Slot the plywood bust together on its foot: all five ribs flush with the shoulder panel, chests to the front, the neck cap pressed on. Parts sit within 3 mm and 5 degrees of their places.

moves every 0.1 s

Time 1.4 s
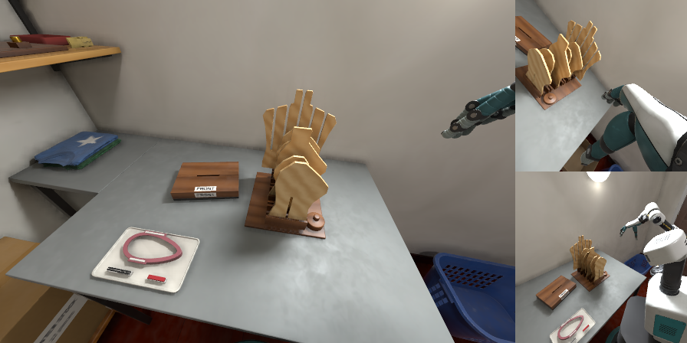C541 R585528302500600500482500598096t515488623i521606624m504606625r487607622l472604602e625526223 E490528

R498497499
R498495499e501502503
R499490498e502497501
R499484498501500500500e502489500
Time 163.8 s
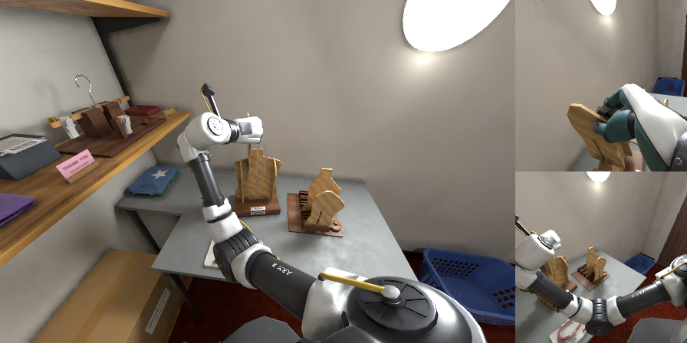C537 R495560393495553585598485515001t515538624i521554626m504553625r488551622l473551609e490602305 E467536

R499519499
R500519499
R500518499
R501514499
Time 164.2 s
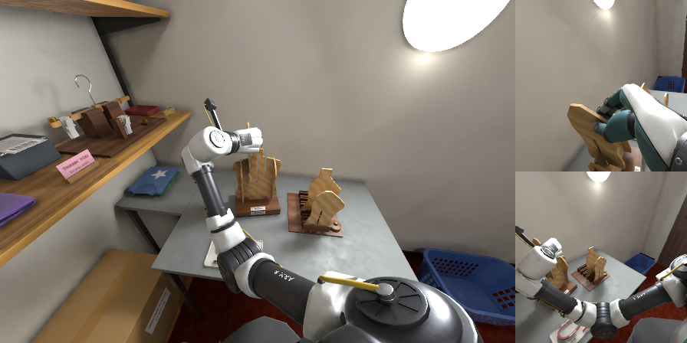C537 R495569394495553585598485515001t515538624i521554626m504553625r488551622l473551609e492608302 E467536

R500509498
R500503498
Rt499516494m500498499r500499499
hold
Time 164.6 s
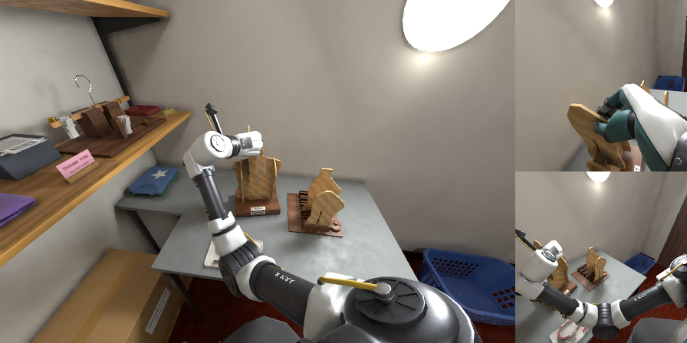C537 R495571394495553585598485515001t515538624i521554626m504553625r487551622l473551609e493609301 E467536

hold
R500499499
R499499500
R499499500
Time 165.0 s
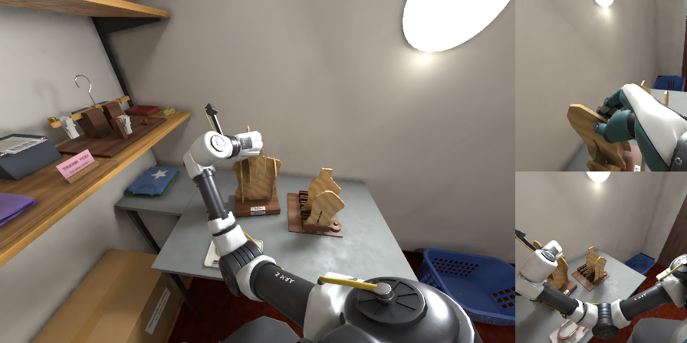C537 R495571394495553585598485515001t515538624i521554626m504553625r487551621l473551609e494609301 E467536

R499499499500499500500
R499500499
R499502499
R499506498
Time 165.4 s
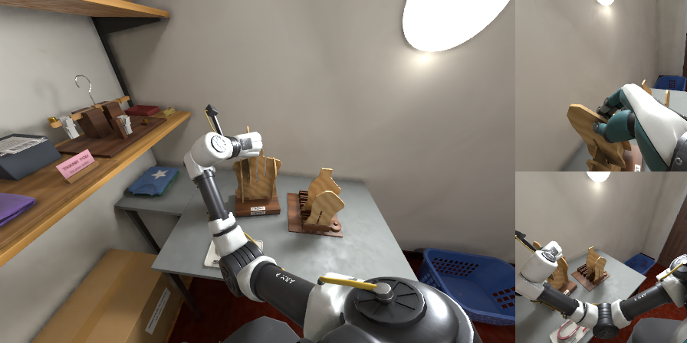C537 R495572394495553585598485516001t515538624i521554626m504553625r487551621l473551609e494610300 E467536

R499508498
R499508498
R499509499
R500510499
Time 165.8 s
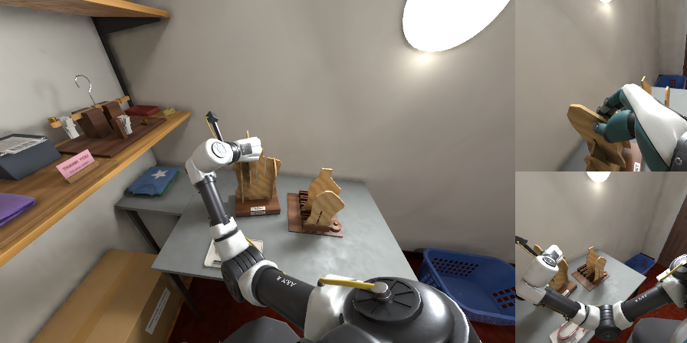C537 R494577394495553585598485516001t515538624i521554626m504553625r487551621l473551609e495612299 E467536

R500509499
R500508499
R499507499
R499505499
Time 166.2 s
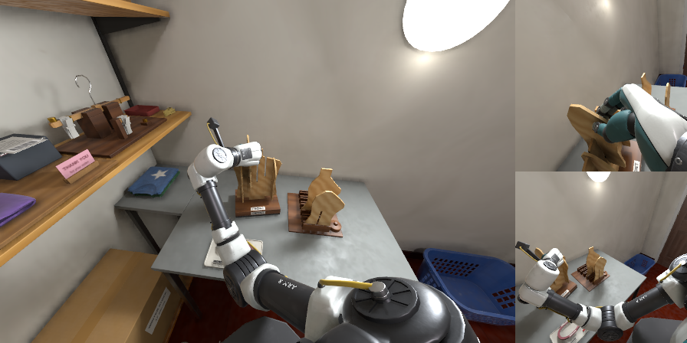C537 R494581395495553585598485516001t515538624i521554626m504553625r487551621l473551609e496614297 E467536

R499503498
hold
R500499498
hold
hold
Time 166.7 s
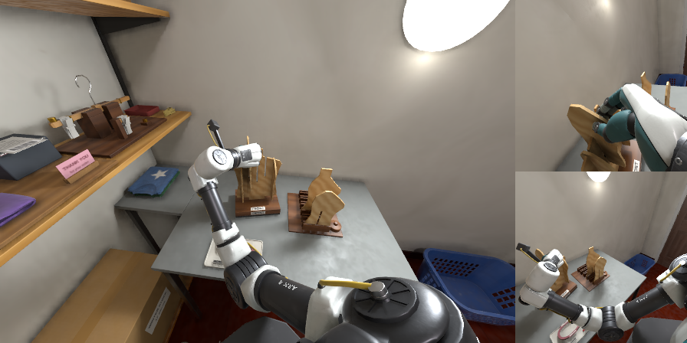C537 R494582395495553585598485516001t515538624i521554626m504553625r487551622l473551609e497615296 E467536

R500500498
R500502497
R501505498
R501509498
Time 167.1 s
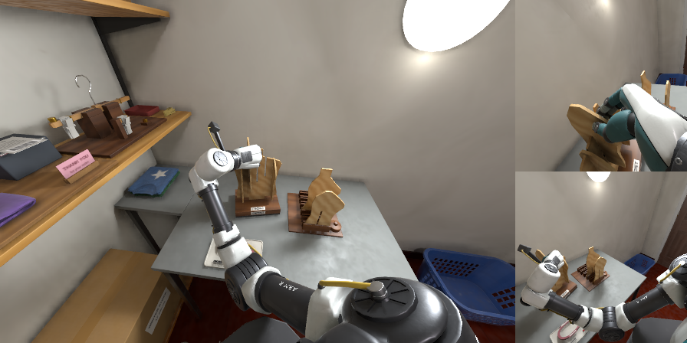C537 R495584395495553585598485516001t515538624i521554626m504553625r487551622l473551609e497615296 E467536

R500513499
R499514498t500516494m500497499r500499500
R499514498
R499513498
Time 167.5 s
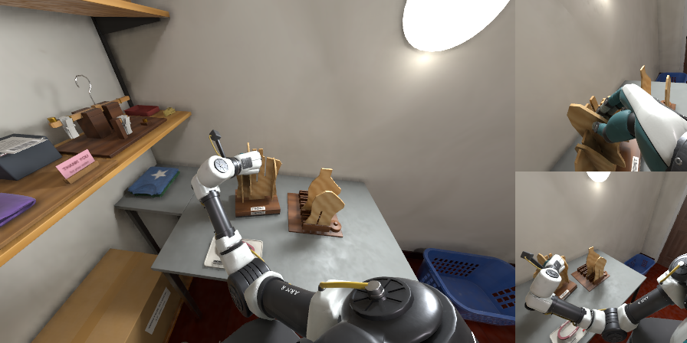C537 R494590395495553585598485515001t516538624i521555626m504553625r487552622l473551609e499618293 E467536

R499512498
R499510498
hold
R499501498
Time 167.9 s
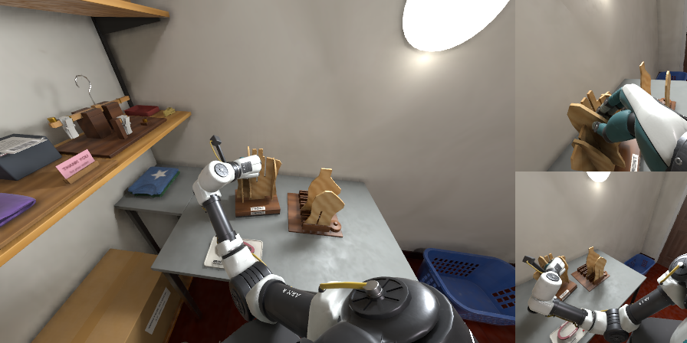C537 R494594395495553585598485515001t516538624i521555626m504553626r487552622l473551609e500619292 E467536

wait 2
R500501498
R501504498
R500507498
R500509497
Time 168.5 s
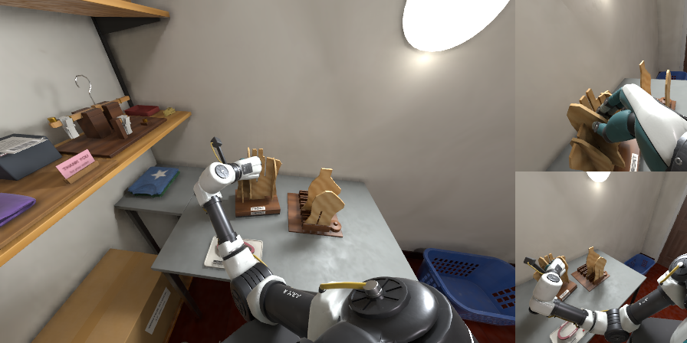C537 R495596395495553585598485515001t516538624i521555626m504553626r487552622l473551609e501620291 E467536

R500511497
R500513498
R500513498
R500512498
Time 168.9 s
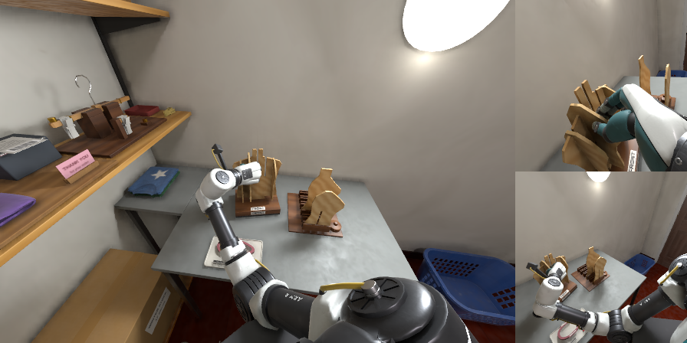C537 R495602395495553584598485515001t516538624i521555626m504553626r487552622l473551609e503622289 E467536

R499510498
R499509498t499515494m500496498r500498499
R500507499
R500504499
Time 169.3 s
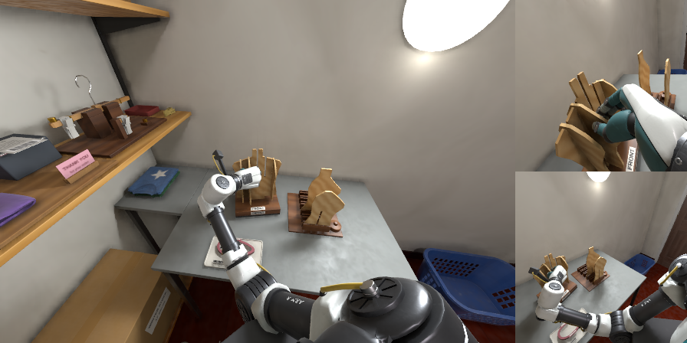C537 R495606395495553585598485515001t515538624i521555626m504553625r487551622l473551609e504623288 E467536

R500501499
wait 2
Rt499508498i500494498m500498499r500499500
R500501498t499500500i499500500m500499500r500500501
Rt500498500i500502500m500502500r500502500l500502500
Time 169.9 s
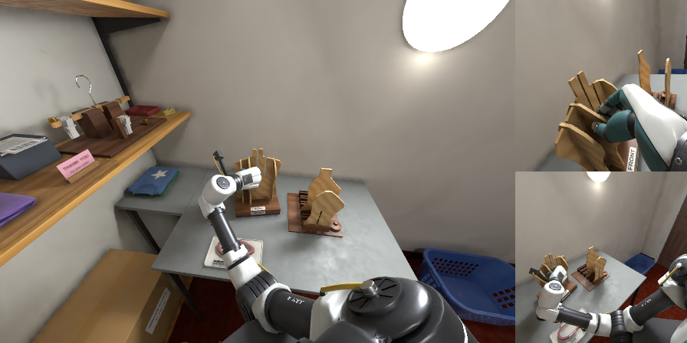C537 R495607395495553585598485515002t516537625i521555626m504553625r487551622l473551609e504624288 E467536

Rt499496500i500504500m500505500r500505500l500505500
R500499499t499494500i500509500m500509500r500508499l499512500
Rt499494500i500507499m500507500r500508499l500507500
Rt500498500i500503499r501507500l500507500
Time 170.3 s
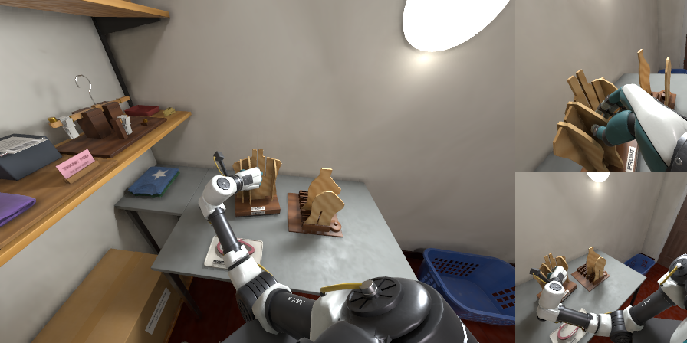C537 R495607395495553585598485516016t515531625i521562626m504561625r487559621l473560609e505624288 E467536

Rl500504500
R499497497t500501500i500499500
R500495496
R500491494
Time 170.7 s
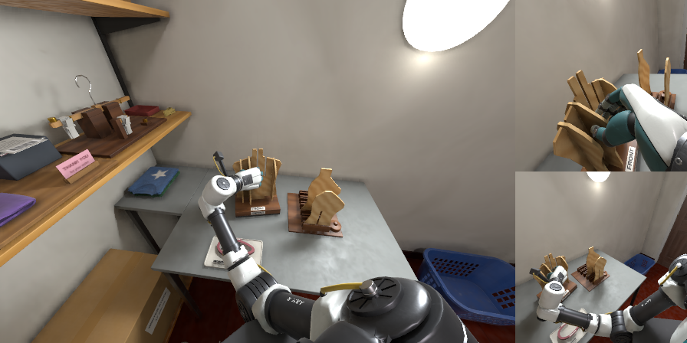C537 R495607394495553585598485516016t515531625i521562625m504562625r488563622l473564609e504624287 E467536

R501486492
R501482490
R501480487
R500478485
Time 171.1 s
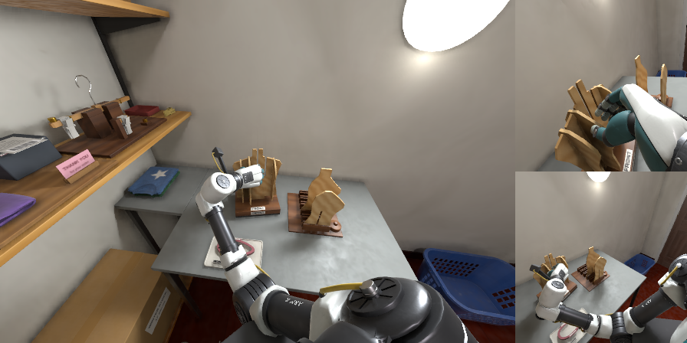C537 R495602391495553585598485516016t515531625i521562625m504562625r488563622l473564609e502623286 E467536

R501477484
R502482487
R501491493
hold
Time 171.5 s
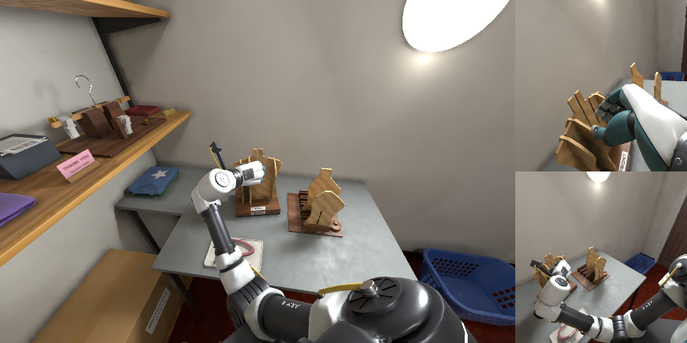C537 R496594386495553585598485516016t515531625i521562625m504562625r488563622l473564609e500622285 E467536

R500498499
hold
B499500499
B494502490
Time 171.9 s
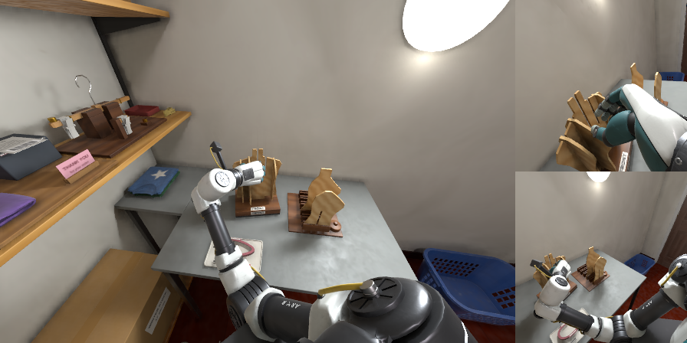C537 R496594386495553585598485516016t515531625i521562625m504562625r488563622l473564609e500622284 E467536

B484505473
B474509456
B467512444
B464513440
